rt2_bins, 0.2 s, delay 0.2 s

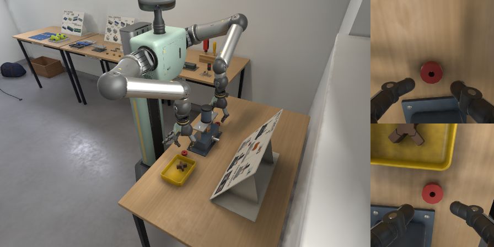R 376 -307 862, 0 1 -100, -99 -17 -1, 40, tips 0 -30 145, 23 102 129, 0 28 147, -23 102 129. L 425 -1 855, 0 -1 -100, 99 -17 0, 40, tips 0 30 145, 23 -103 129, 0 -27 147, -23 -100 131. Base. Camera 820 -1002 1625, -42 68 -60, 86 51 -3

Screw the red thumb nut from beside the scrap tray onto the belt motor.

0 128 128 122 126 128 130 174 128 128 128 128 128 128 128 128 128 128 128 128 127 127 122 128 128 128 174 128 128 128 128 128 128 128 128 128 128 128 128 128 128 128
